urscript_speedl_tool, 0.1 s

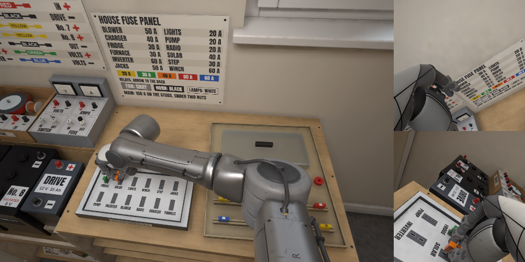R -270 641 373, -5 100 -1, -99 -4 15, 3, tips 17 40 134, 26 58 136, 7 59 135, -11 47 60. L -247 92 437, 0 100 0, -2 0 -100, 104, tips 9 10 133, 25 -112 135, 7 -113 135, -11 -113 131. Base. Camera 711, -2 76 65, 100 3 0

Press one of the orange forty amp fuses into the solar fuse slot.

speedl(in_tool([-0.002, -0.003, 0.005, 0.00, 0.00, 0.00]), a=5) # right
rq_move(255) # right
set_thumb([0.000, 0.000, 0.000]) # right
set_index([0.000, 0.000, 0.000]) # right
set_middle([0.000, 0.000, 0.000]) # right
set_ring([0.000, 0.000, 0.000]) # right
speedl(in_tool([0.000, 0.000, 0.000, 0.00, 0.00, 0.00]), a=5) # left
rq_move(0) # left
set_thumb([0.000, 0.000, 0.000]) # left
set_index([0.000, 0.000, 0.000]) # left
set_middle([0.000, 0.000, 0.000]) # left
set_ring([0.000, 0.000, 0.000]) # left
set_base([0.000, 0.000, 0.00])
